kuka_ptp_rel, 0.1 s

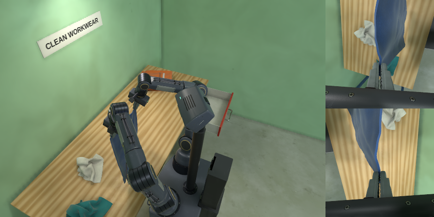R joints 6 4 45 81 -30 91 -57, 402 -148 1334, 34 0 -94, 94 1 34, 2. L joints -39 8 5 80 -29 91 -49, 400 87 1331, 34 0 -94, -94 -1 -34, 3. Torso joints 580. Base. Camera -151 623 2184, 32 -66 -68, -90 -43 -1

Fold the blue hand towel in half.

R: GRIP(0.0)
L: GRIP(5.5)
